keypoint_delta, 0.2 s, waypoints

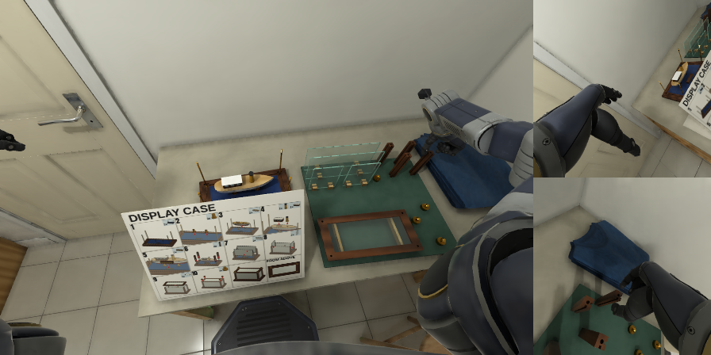R 554 604 506, 0 100 1, 99 0 11, 20, tips 15 22 124, 16 71 125, 6 44 75, -10 40 66, -21 39 59. L -453 315 214, 8 98 19, -36 21 -91, 96, tips 15 12 123, 21 -106 124, 4 -106 125, -13 -107 122, -28 -104 102. Base. Head -9 56. Camera 1547, 0 83 55, 100 0 0

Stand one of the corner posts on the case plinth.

R500512500505500501496500500t500499500i500500500m500500500r500500500l500500499 L500500500 B500500500
